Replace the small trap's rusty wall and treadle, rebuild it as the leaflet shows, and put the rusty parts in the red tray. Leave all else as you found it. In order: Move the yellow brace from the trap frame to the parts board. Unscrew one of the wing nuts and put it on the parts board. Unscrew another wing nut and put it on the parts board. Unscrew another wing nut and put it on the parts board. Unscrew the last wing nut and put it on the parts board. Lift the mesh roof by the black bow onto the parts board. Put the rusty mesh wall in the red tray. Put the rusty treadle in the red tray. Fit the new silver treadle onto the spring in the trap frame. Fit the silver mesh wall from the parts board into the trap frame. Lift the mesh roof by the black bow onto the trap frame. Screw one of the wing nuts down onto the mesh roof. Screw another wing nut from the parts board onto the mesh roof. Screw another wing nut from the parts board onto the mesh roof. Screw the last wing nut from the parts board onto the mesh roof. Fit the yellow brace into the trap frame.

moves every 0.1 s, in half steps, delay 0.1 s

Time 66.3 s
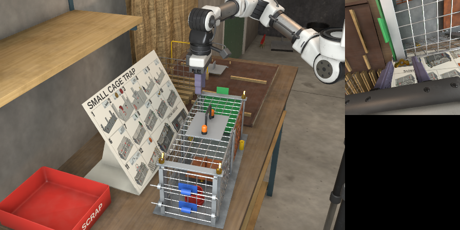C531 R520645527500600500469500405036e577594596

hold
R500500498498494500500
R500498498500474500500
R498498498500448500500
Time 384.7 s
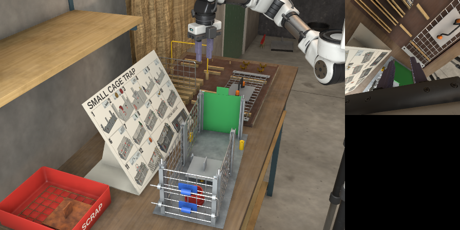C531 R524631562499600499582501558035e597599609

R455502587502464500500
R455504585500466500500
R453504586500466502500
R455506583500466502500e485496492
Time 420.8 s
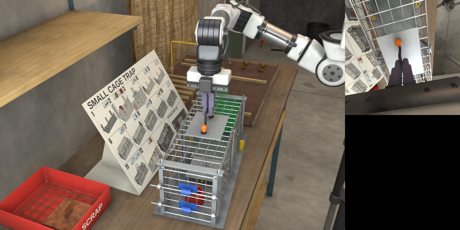C531 R522638476500600499595499468004e551594561

R500500500500500500540
R500500500500500500540
R500500500500500500540
R500500500500500500540
R500500500500500500539
hold
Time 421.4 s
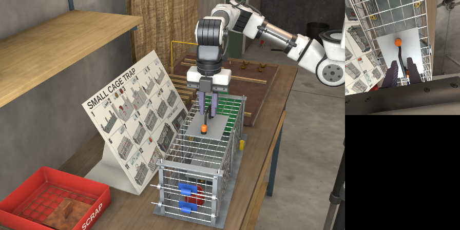C531 R522638476501600499595499468029e551594561

hold
hold
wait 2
R502480500
R502460502
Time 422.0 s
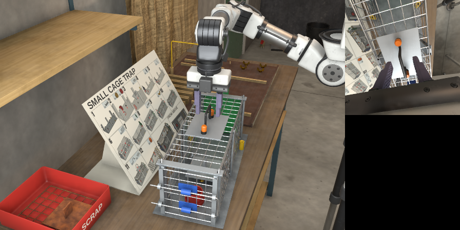C531 R522638476500600499595499468046e551594561

R507436513
R513428531
R523444560500502500500
R531474583
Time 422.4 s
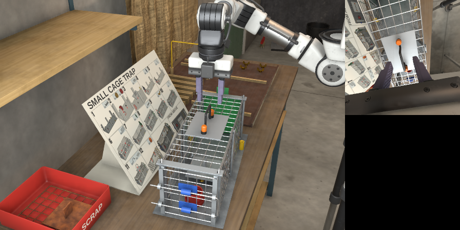C531 R523627479500600499595499469046e554589562

R537498597502502500500
R541506596502502500500
R543508598
R543508602502502500500
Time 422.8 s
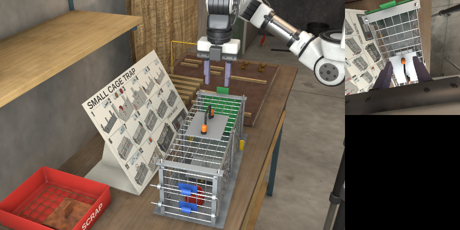C531 R531624497500600499594500467046e564589578

R541508602
R543508598502504498500
R543508596
R545510598e594512570
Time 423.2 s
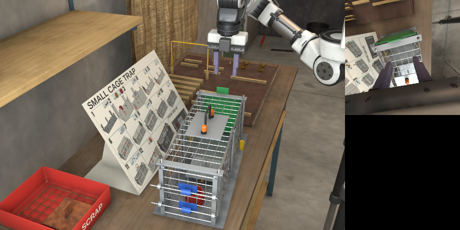C531 R539625517500600500594500466046e577593595

R545514598500502500500
R543520598e611508558
R541524596e612510550
R541526596e621504539
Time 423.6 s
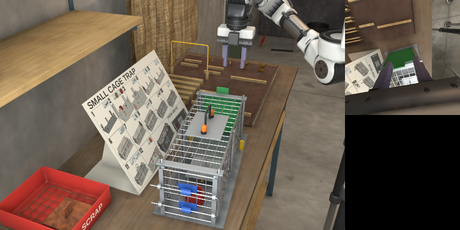C531 R549628537499600499593500464046e597597609

R542526594502502500500e622506529
R544528594e629500518
R542530594e620508511
R540532594500502498500e617506501
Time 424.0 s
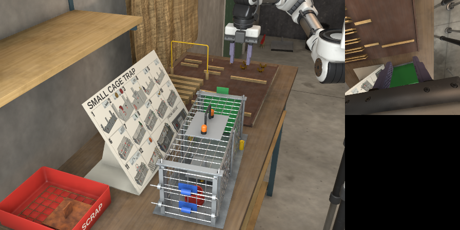C531 R558634556499600500593501463046e623598615

R538532594e604520499
R538532594e600514493
R538532594e593512488
R538530594502502500500
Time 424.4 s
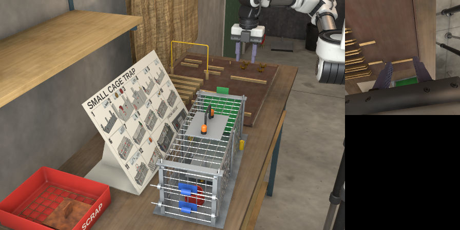C531 R566640576500600499593500463046e645602615

R538530594e578518481
R540530594500502500500e576506476
R540528592
R540526590
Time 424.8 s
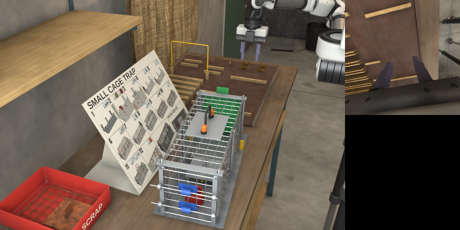C531 R574647595500600499592500462046e662604611

R540528590502502500500
R540526592
R538526594
R536530595500502500500
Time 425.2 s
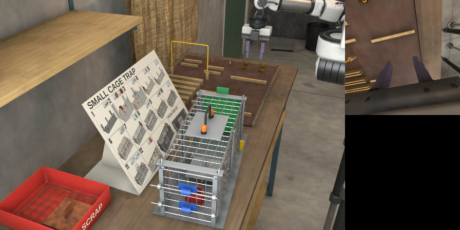C531 R583652614500600500592500461046e671610608

R538532594
R538534594
R538540590
R533550583502502500500
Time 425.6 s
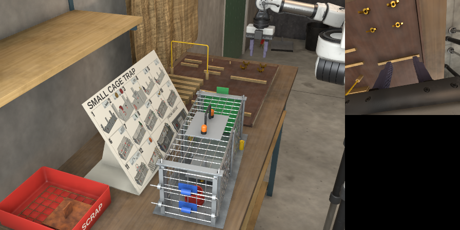C531 R591659633500600499592500460046e676616606

R527562567
R519568548
R509558525
R503542508
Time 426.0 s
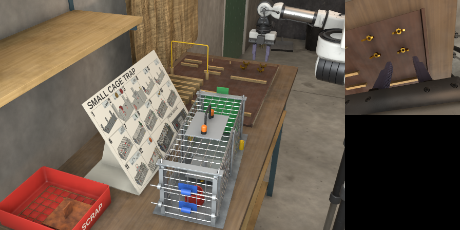C531 R597671647500600499591500459046e677623606

R500522498
hold
R500500500
hold
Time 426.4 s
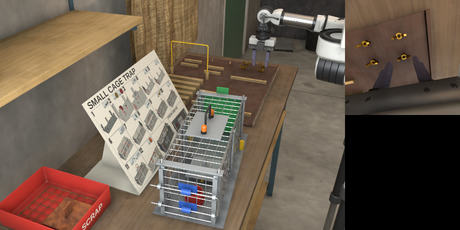C531 R597676648500600500591500459046e677625606

hold
R502504500
R504508500
R506512499
R506516499
R504518500
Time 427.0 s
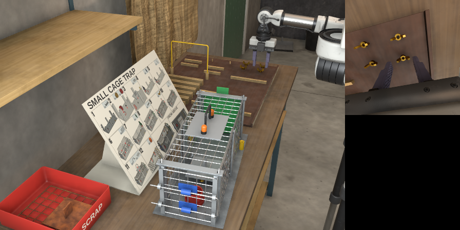C531 R598678648500600500591500459046e678626606

R502520500
R502516500
R502510500
R500504500
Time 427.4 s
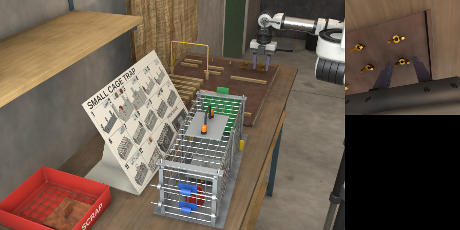C531 R599682648500600500591500459046e679628605

hold
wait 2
R500500500500500500460
R500500500500500500460
R500500500500500500460
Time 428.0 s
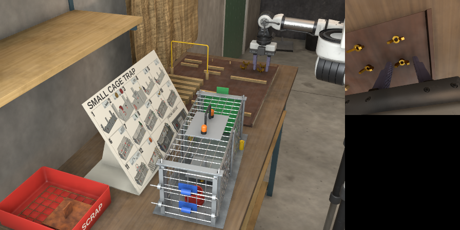C531 R599682648500600500591500459046e679628606

R500500500500500500461
hold
hold
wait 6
R502478502
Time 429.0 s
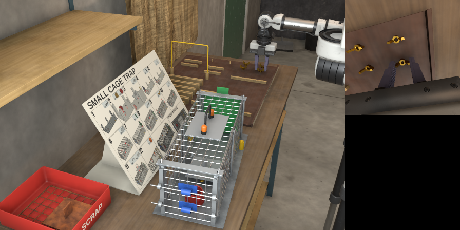C531 R599682648500600500591500459031e679628606

R502452500500498500500
R497426488500496500500
R489414471500492500500
R478422446500482500500
